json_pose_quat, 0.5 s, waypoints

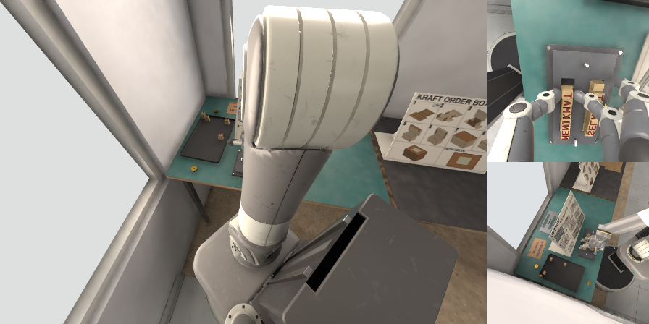R 291 -222 48, 3 -3 -100, 60 -80 4, 20, tips 0 -24 176, 30 94 176, 0 20 179, -30 101 174. Base. Head -42 54. Camera -6 107 679, 43 -40 -81, -68 -74 0
{"arm": {"position": [0.291, -0.222, 0.048], "rotation": [0.018, 0.949, 0.316, 0.010], "gripper": 0.020, "thumb": [0.000, -0.024, 0.176], "index": [0.030, 0.094, 0.176], "middle": [0.000, 0.020, 0.179], "ring": [-0.030, 0.101, 0.174]}, "base": [0.000, 0.000, 0.000], "head": [-0.741, 0.944]}

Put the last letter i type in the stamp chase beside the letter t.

{"arm": {"position": [0.306, -0.211, 0.082], "rotation": [0.017, 0.949, 0.316, 0.014], "gripper": 0.028, "thumb": [0.000, -0.027, 0.176], "index": [0.030, 0.123, 0.158], "middle": [0.000, 0.025, 0.178], "ring": [-0.030, 0.121, 0.161]}}
